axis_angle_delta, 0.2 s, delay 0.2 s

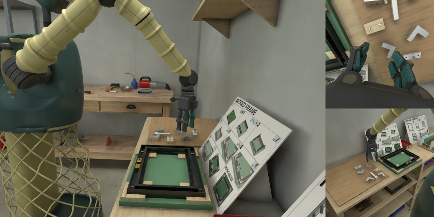R 795 -93 957, -1 -1 -100, 44 90 -1, 64. Camera 814 -1078 1294, -13 96 -25, 99 14 3

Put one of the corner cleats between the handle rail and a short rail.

position: 1.1 2.2 -2.2; rotation: 0.20 -0.18 -0.96 2.6
